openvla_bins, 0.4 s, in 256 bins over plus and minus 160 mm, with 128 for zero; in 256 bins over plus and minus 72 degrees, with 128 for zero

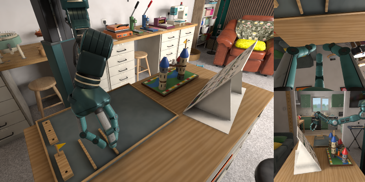R -73 131 392, 37 91 19, 93 -37 -5, 22, tips 0 -19 152, 17 10 153, -17 10 152. Base. Camera 470, -2 -83 -56

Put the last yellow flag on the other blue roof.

42 140 151 145 99 140 38 128 128 128 128 128 128 128 128 128 128 128 128
